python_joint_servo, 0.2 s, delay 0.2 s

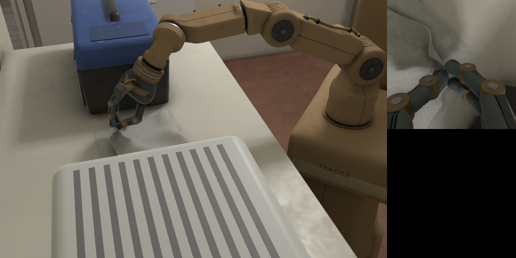R joints 49 56 42 -15 56 20, 417 -414 43, 36 -42 -83, 1 -89 46, 0, tips 0 -10 123, 10 1 124, -10 2 123. Torso joints 288. Camera 963 106 567, -69 -41 -60, -50 86 -2
arm.servo_j([0.860, 0.979, 0.731, -0.261, 0.981, 0.351])
arm.gripper.move(0.000)
arm.move_thumb(0.000, -0.010, 0.123)
arm.move_index(0.010, 0.001, 0.124)
arm.move_middle(-0.010, 0.002, 0.123)
torso.move(0.288)

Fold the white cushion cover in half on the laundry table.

arm.servo_j([0.856, 0.762, 0.937, -0.267, 0.993, 0.351])
arm.move_thumb(0.000, 0.000, 0.118)
arm.move_index(0.010, -0.008, 0.120)
arm.move_middle(-0.010, -0.004, 0.120)
